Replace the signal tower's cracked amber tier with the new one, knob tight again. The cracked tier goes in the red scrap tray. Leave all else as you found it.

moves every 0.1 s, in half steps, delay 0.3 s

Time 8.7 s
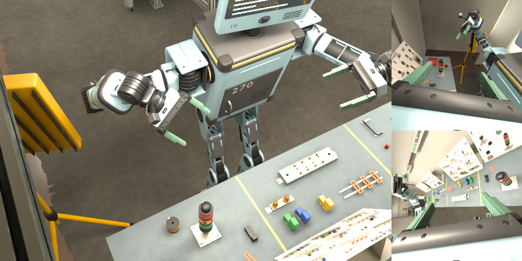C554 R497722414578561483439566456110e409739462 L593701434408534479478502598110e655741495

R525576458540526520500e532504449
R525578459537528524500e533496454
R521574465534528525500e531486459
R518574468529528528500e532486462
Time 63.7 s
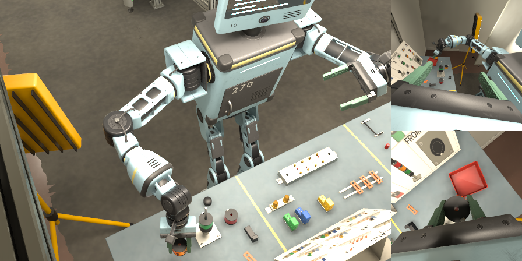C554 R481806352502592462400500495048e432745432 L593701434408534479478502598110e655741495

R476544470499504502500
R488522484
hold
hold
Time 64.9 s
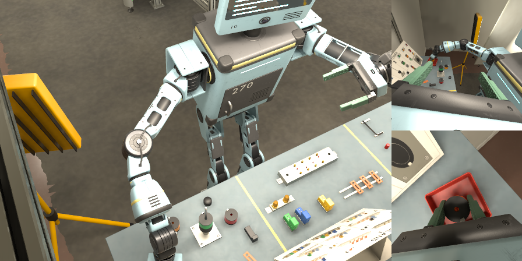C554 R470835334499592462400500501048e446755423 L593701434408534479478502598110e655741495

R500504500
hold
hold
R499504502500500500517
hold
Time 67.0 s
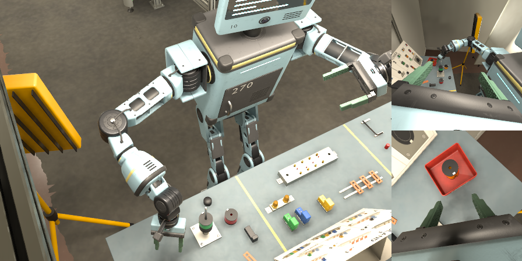C554 R472821363496592461401500510070e425749438 L593701434408534479479502598110e655741495

R501528586502508501500
R503526568502506501500
R501520544502504501500
R499512523
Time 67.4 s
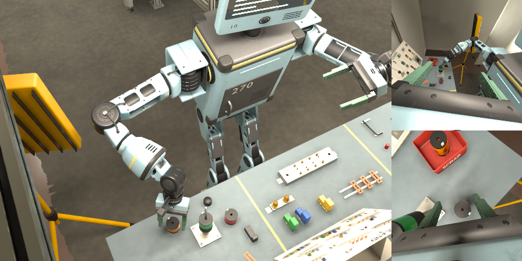C554 R473824384493592462402500517074e418749447 L593701434408534479478502598110e655741495

R500506508
hold
hold
hold
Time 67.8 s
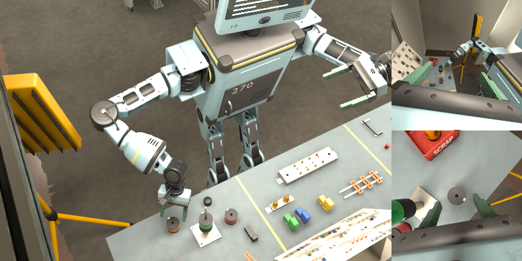C554 R473828393492592462402500520074e416749450 L593701434408534479478502598110e655741495

R498518491
R496536484500502500496
R495544482
R495542482
R496536484e514502481
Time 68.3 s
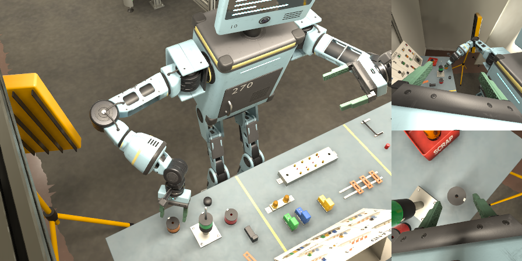C554 R473830392492592462402500520074e416750450 L593701434408534479478502598110e655741495

R497530489
R500516492
R500506500500500500503
R500500500
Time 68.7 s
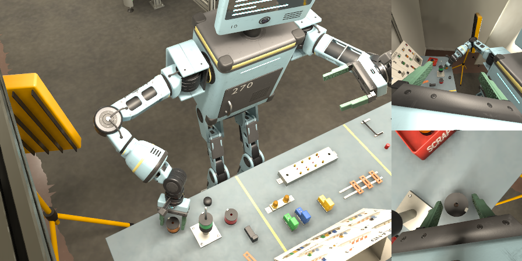C554 R472839388492593463402500521070e419751445 L593701434408534479478502598110e655741495

R500500500500500500460
R500500500500500500460
R500500500500500500460
R500500500500500500460
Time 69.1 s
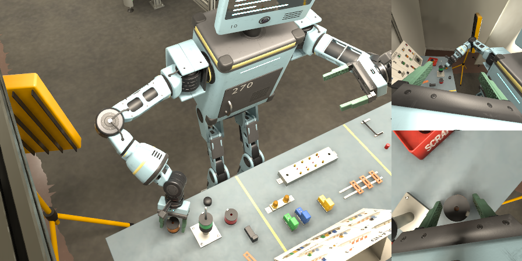C554 R472841387492592462402500521073e420751444 L593701434408534479478502598110e655741495

R500500500500500500490
R500500500500500500490
R500500500500500500490
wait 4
R500470500
R500440500
R499434502
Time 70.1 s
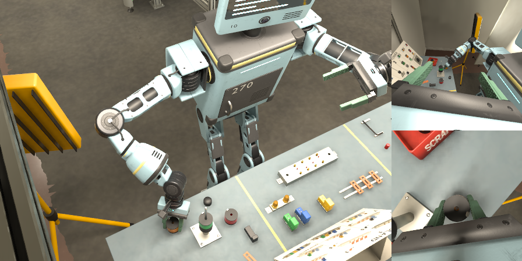C554 R472841387492592463402500521049e420751444 L593701434408534479478502598110e655741495

R499446502
R500470500
hold
R501500498
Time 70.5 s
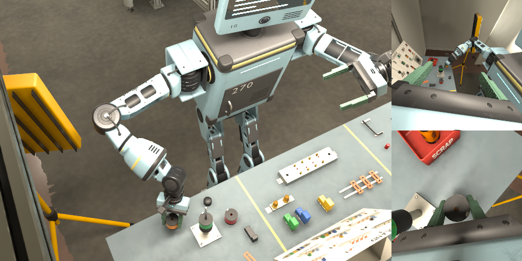C554 R472831387492592462402500521049e417750448 L593701434408534479478502598110e655741495

hold
R504496501
R514476508500504500500
R529452515500506500500
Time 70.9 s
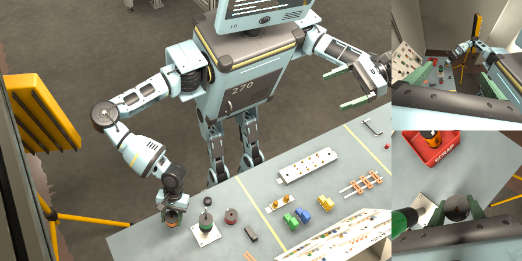C554 R472827387492592463402500521049e417749449 L593701434408534479478502598110e655741495

R542434521500510500500
R552422528500512500500
R558416530500514500500
R558418528502514501500
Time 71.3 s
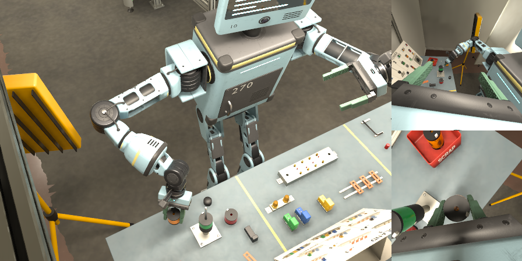C554 R475822389491592462403500523049e417749448 L593701434408534479478502598110e655741495

R561420519502512501500e539474453
R567420508500512500500
R569422494500514500500
R569428485502514501500
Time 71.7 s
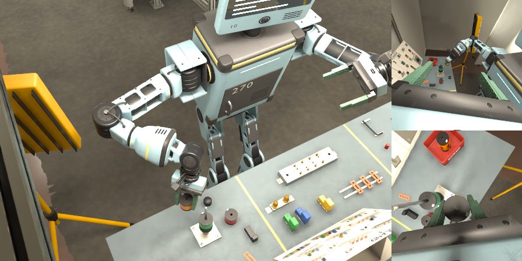C554 R487804395488592463405500533049e422746442 L593701434408534479478502598110e655741495

R558444482500510500500
R541462483500506500500
R519480491500504500500
hold
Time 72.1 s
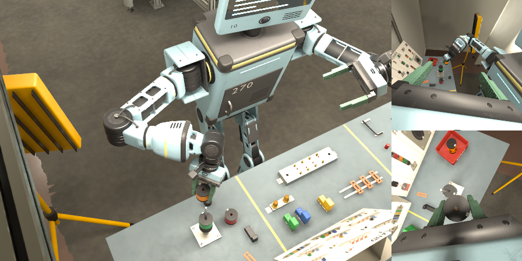C554 R501787394484592465409500542049e435739430 L593701434408534479478502598110e655741495

hold
hold
hold
hold
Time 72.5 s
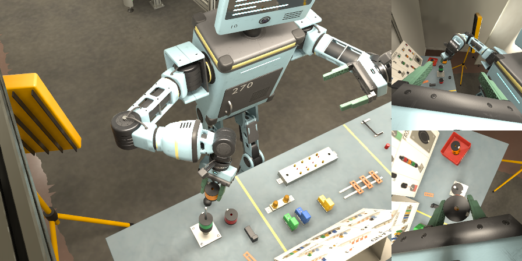C554 R507782392482592466411500545049e441737426 L593701434408534479478502598110e655741495

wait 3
R490502478
R479502458
R475506453
R477508458498502499500
